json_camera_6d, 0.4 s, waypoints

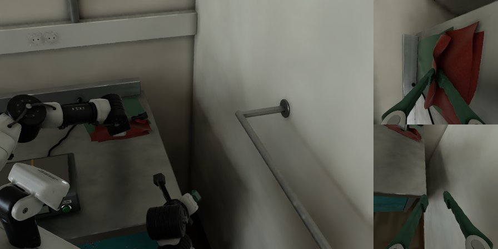R 1 216 1183, 19 0 98, 80 -58 -15, 43. L -262 -13 1652, -13 -3 99, 7 100 4, 3. Camera 1878, 2 -80 -59
{"right": {"position": [0.001, 0.216, 1.183], "rotation": [-0.572, -0.813, 0.110, 0.798, -0.583, -0.152], "gripper": 0.043}, "left": {"position": [-0.262, -0.013, 1.652], "rotation": [0.989, -0.079, 0.126, 0.075, 0.996, 0.038], "gripper": 0.003}}

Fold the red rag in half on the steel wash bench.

{"right": {"position": [0.001, 0.216, 1.184], "rotation": [-0.572, -0.813, 0.112, 0.798, -0.583, -0.151], "gripper": 0.043}, "left": {"position": [-0.254, 0.005, 1.638], "rotation": [0.991, -0.065, 0.114, 0.063, 0.998, 0.029], "gripper": 0.005}}
